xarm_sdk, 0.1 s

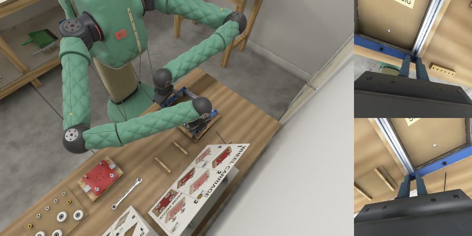R 798 -147 69, 0 0 -100, 24 97 0, 16. L 577 -145 69, 0 0 -100, 13 -99 0, 16. Base. Camera 1018 -549 974, -32 37 -87, 74 67 2
right.set_servo_cartesian([797.5, -147.2, 69.5, -179.9, -0.2, 165.9])
right.set_gripper_position(127)
left.set_servo_cartesian([577.4, -144.9, 68.7, -179.9, 0.1, 7.3])
left.set_gripper_position(127)
base.move(0.0, 0.0, 0.0)

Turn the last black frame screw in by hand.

right.set_servo_cartesian([796.5, -147.4, 69.7, -180.3, 0.1, 193.4])
left.set_servo_cartesian([577.1, -145.6, 69.2, -179.8, 0.1, 34.8])
